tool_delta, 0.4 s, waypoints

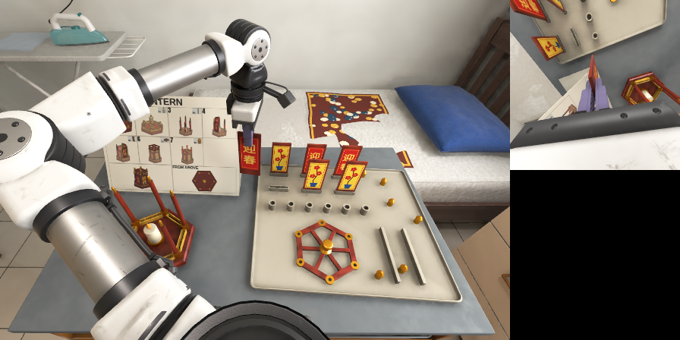R -15 395 467, -1 100 1, -19 0 -98, 4. Base. Head 0 47. Camera 645, 0 73 68, 100 0 0

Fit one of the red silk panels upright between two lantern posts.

R386578430499500532496 B500500500
